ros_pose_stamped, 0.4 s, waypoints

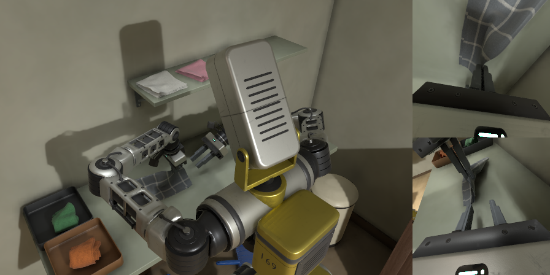R 481 -145 50, 15 87 -47, 98 -19 -4, 37. L 481 -44 70, 14 -18 -97, 99 -2 15, 3. Base. Camera -303 468 917, 61 -52 -60, -65 -76 0
right_pose: {position: {x: 0.4811, y: -0.1449, z: 0.0502}, orientation: {x: -0.667, y: -0.539, z: -0.386, w: 0.341}}
right_gripper: {position: 0.0375}
left_pose: {position: {x: 0.4812, y: -0.0441, z: 0.0701}, orientation: {x: 0.715, y: 0.689, z: -0.010, w: 0.114}}
left_gripper: {position: 0.0028}
base: {forward: 0.0000, left: 0.0000, turn_left: 0.000}

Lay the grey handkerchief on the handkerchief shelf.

right_pose: {position: {x: 0.4698, y: -0.1112, z: 0.0489}, orientation: {x: -0.680, y: -0.514, z: -0.366, w: 0.374}}
right_gripper: {position: 0.0376}
left_pose: {position: {x: 0.4804, y: -0.0436, z: 0.0703}, orientation: {x: 0.715, y: 0.689, z: -0.010, w: 0.114}}
left_gripper: {position: 0.0000}
